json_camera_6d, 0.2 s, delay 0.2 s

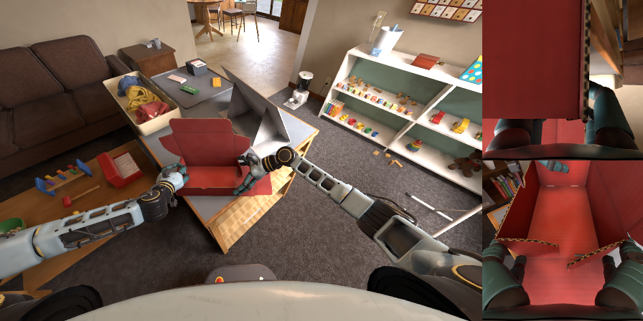R -19 65 661, -82 35 45, -1 -80 60, 112, tips 19 -83 120, 19 83 121, -19 72 127, -19 -68 129. L -246 35 640, -3 -40 92, -100 5 -1, 4, tips 18 13 130, 19 -7 130, -19 0 128, -19 10 130. Base. Head -3 53. Camera 1415, 0 -61 -80
{"right": {"position": [-0.019, 0.065, 0.661], "rotation": [-0.574, -0.490, -0.656, -0.010, -0.797, 0.604], "gripper": 0.112, "thumb": [0.019, -0.083, 0.120], "index": [0.019, 0.083, 0.121], "middle": [-0.019, 0.072, 0.127], "ring": [-0.019, -0.068, 0.129]}, "left": {"position": [-0.246, 0.035, 0.640], "rotation": [0.040, 0.916, 0.400, -0.999, 0.050, -0.013], "gripper": 0.004, "thumb": [0.018, 0.013, 0.130], "index": [0.019, -0.007, 0.130], "middle": [-0.019, 0.000, 0.128], "ring": [-0.019, 0.010, 0.130]}, "base": [0.000, 0.000, 0.000], "head": [-0.051, 0.919]}

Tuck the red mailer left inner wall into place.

{"right": {"position": [-0.021, 0.066, 0.662], "rotation": [-0.575, -0.491, -0.655, -0.009, -0.796, 0.605], "gripper": 0.112, "thumb": [0.019, -0.080, 0.122], "index": [0.019, 0.081, 0.122], "middle": [-0.019, 0.071, 0.127], "ring": [-0.019, -0.069, 0.129]}, "left": {"position": [-0.246, 0.037, 0.643], "rotation": [0.044, 0.919, 0.392, -0.999, 0.051, -0.009], "gripper": 0.000, "thumb": [0.018, -0.001, 0.125], "index": [0.019, 0.011, 0.120], "middle": [-0.019, 0.014, 0.119], "ring": [-0.019, -0.009, 0.120]}, "base": [0.000, 0.000, 0.000], "head": [-0.050, 0.919]}
